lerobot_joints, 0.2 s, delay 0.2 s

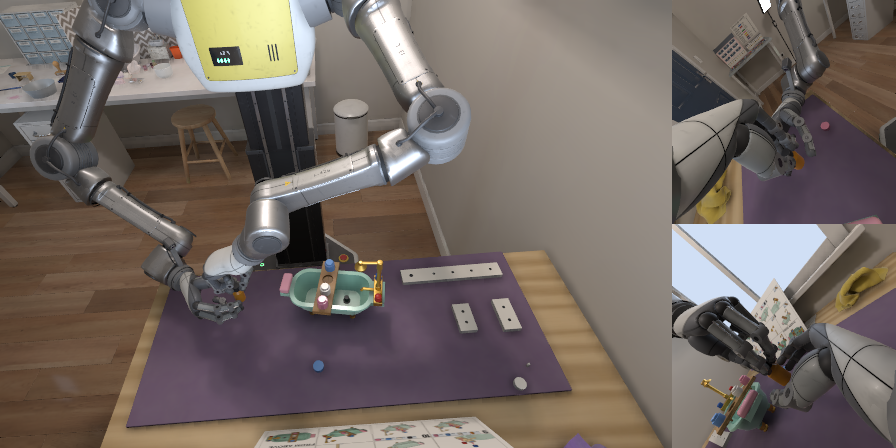R joints 20 43 -75 92 58 30 67, 497 -72 104, 0 100 -9, 100 0 0, 39, tips 14 23 134, 26 78 135, 7 79 135, -11 44 71. L joints 61 32 -89 104 67 -35 -10, 497 -68 143, 0 -3 -100, 8 100 -3, 7, tips 16 -36 134, 26 -58 136, 7 -60 135, -11 -46 62. Torso joints 895. Base. Camera 947 163 780, -69 1 -72, 6 100 -5
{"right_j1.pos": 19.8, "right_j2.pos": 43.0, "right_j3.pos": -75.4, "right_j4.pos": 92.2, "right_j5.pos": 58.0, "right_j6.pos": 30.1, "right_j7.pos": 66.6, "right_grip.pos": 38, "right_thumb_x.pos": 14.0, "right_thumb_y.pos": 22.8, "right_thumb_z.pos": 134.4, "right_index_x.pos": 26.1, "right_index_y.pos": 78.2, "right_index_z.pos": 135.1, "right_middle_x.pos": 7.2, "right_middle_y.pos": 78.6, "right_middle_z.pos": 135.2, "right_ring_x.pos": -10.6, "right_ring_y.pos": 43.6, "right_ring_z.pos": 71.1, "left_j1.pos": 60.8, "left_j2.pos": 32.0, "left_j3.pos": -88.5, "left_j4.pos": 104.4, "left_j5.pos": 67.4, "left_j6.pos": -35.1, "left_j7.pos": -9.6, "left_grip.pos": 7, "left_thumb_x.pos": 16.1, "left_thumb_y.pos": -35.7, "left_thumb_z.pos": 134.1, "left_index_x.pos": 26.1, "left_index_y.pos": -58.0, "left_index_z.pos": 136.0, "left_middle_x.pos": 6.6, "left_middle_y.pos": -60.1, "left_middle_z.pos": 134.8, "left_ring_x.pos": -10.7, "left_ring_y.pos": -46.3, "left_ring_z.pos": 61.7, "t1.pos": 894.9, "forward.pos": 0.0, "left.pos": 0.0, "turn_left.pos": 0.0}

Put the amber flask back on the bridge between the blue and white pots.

{"right_j1.pos": 20.6, "right_j2.pos": 47.3, "right_j3.pos": -77.8, "right_j4.pos": 91.9, "right_j5.pos": 55.6, "right_j6.pos": 34.2, "right_j7.pos": 71.3, "right_grip.pos": 38, "right_thumb_x.pos": 14.2, "right_thumb_y.pos": 22.9, "right_thumb_z.pos": 134.4, "right_index_x.pos": 26.0, "right_index_y.pos": 78.3, "right_index_z.pos": 135.1, "right_middle_x.pos": 7.2, "right_middle_y.pos": 78.6, "right_middle_z.pos": 135.3, "right_ring_x.pos": -10.7, "right_ring_y.pos": 43.3, "right_ring_z.pos": 70.4, "left_j1.pos": 59.9, "left_j2.pos": 33.5, "left_j3.pos": -87.7, "left_j4.pos": 106.5, "left_j5.pos": 64.5, "left_j6.pos": -36.0, "left_j7.pos": -6.0, "left_grip.pos": 0, "left_thumb_x.pos": 15.1, "left_thumb_y.pos": -41.9, "left_thumb_z.pos": 132.2, "left_index_x.pos": 25.0, "left_index_y.pos": -54.0, "left_index_z.pos": 134.7, "left_middle_x.pos": 6.1, "left_middle_y.pos": -56.4, "left_middle_z.pos": 133.8, "left_ring_x.pos": -10.7, "left_ring_y.pos": -46.0, "left_ring_z.pos": 61.1, "t1.pos": 895.0, "forward.pos": 0.1, "left.pos": 0.0, "turn_left.pos": 0.0}
